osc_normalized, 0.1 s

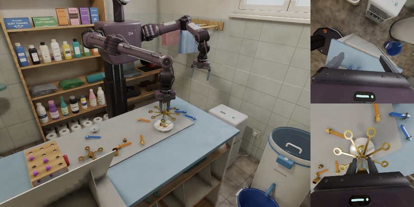R 592 -35 953, 0 0 -100, 40 92 0, 31. L 489 390 1024, 0 0 -100, 94 34 0, 110. Base. Camera 1290 -660 1521, -68 54 -49, 62 79 1

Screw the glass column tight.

[0.001, 0.000, 0.004, -0.004, 0.005, -0.345, 0.68, 0.000, 0.000, 0.000, 0.000, 0.000, 0.000, -1.00, 0.000, 0.000, 0.000]
